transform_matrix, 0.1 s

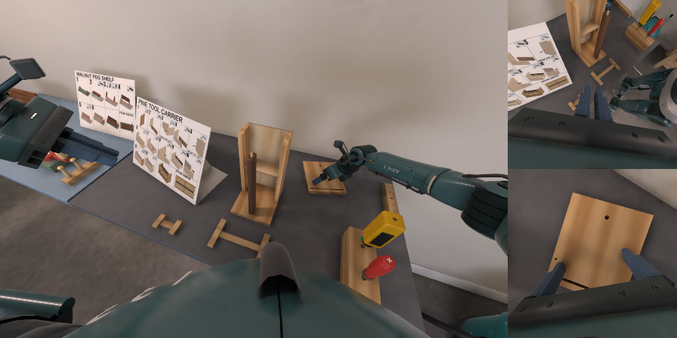R 633 -241 30, 35 22 -91, 54 -84 0, 105. L 340 314 356, 28 -57 -77, -91 -42 -2, 9. Base. Head 6 46. Camera 108 9 589, 70 7 -72, 10 -100 0
right matrix: 0.767 0.540 0.347 0.633 0.492 -0.842 0.223 -0.241 0.413 0.000 -0.911 0.030; gripper: 0.105
left matrix: 0.310 -0.908 0.282 0.340 -0.709 -0.418 -0.568 0.314 0.633 -0.024 -0.773 0.356; gripper: 0.009
base: 0.000 0.000 0.000
head: 0.099 0.798

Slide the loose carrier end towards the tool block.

right matrix: 0.701 0.651 0.293 0.622 0.603 -0.759 0.244 -0.240 0.381 0.005 -0.924 0.020
left matrix: 0.310 -0.908 0.281 0.341 -0.710 -0.418 -0.568 0.313 0.633 -0.023 -0.774 0.356
head: 0.098 0.798
